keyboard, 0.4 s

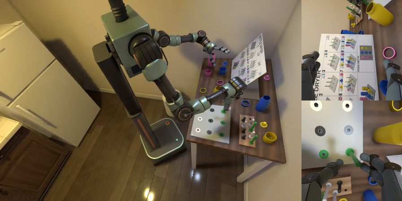R 301 871 570, -3 98 18, 32 -16 93, 34, tips 0 -26 146, 12 25 147, -12 25 147. L 353 779 920, 49 44 -76, -46 86 20, 126, tips 0 75 145, 12 -74 147, -12 -74 147. Base. Camera 994, -18 77 61, 97 23 0

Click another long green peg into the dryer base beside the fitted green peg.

R> d5 r31 s7 x1 thumb 0 1 0 middle 0 -1 0
